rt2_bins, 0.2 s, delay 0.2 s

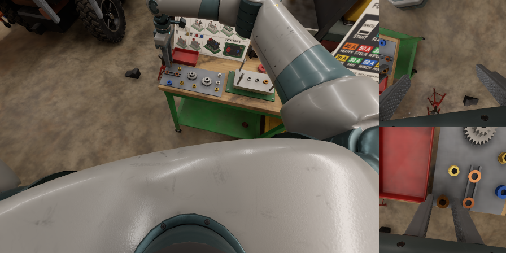R 700 0 30, 0 0 -100, -91 41 0, 36. L 657 269 294, 0 0 -100, 0 100 0, 128. Head -10 69. Camera 112 -8 551, 35 -6 -93, -17 -98 0

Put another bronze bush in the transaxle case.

0 128 128 128 128 128 128 255 128 128 128 128 128 128 0 128 128
